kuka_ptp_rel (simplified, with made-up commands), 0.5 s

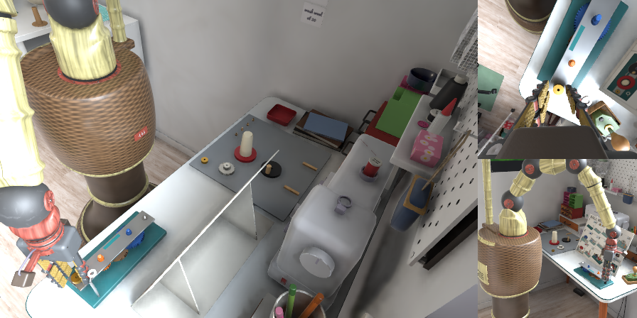R joints 51 31 38 82 0 28 -167, 397 -447 828, 0 0 -100, 90 44 0, 38. Torso joints 287. Base. Camera 821 -559 1542, -29 64 -71, 87 49 8

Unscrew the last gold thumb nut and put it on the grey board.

PTP_REL {A1 0.06, A2 0.16, A3 -0.16, A4 -0.08, A5 0.20, A6 0.31, A7 51.40}
GRIP(29.6)
